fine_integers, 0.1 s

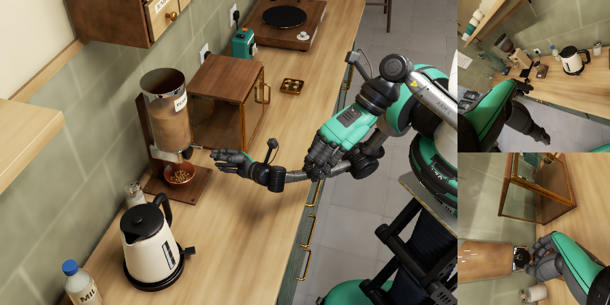R 523 -461 178, 84 -53 12, -42 -77 -48, 11, tips 19 30 125, 21 69 125, 5 43 114, -11 40 109, -21 42 98. L 430 -22 508, 0 0 -100, -100 0 0, 96, tips 15 12 123, 21 -106 124, 4 -106 125, -13 -107 122, -28 -104 102. Camera 876 498 1181, -28 -66 -70, -90 43 -5
52330,-46135,17804,17671,-10530,23201,1123,1878,2963,12495,2057,6896,12544,508,4276,11423,-1073,4036,10889,-2120,4165,9776,43020,-2176,50754,-22207,22210,15,9600,1502,1195,12310,2112,-10563,12425,396,-10616,12531,-1257,-10692,12153,-2815,-10436,10223

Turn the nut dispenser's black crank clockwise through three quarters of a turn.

50667,-44419,18369,17658,-10523,23208,2630,1478,2263,12495,2057,7096,12544,409,6776,12523,-1373,6636,12089,-2720,6665,10876,42990,-2146,50766,-22204,22210,9,9600,1502,1195,12310,2112,-10563,12425,396,-10616,12531,-1257,-10692,12153,-2815,-10436,10223
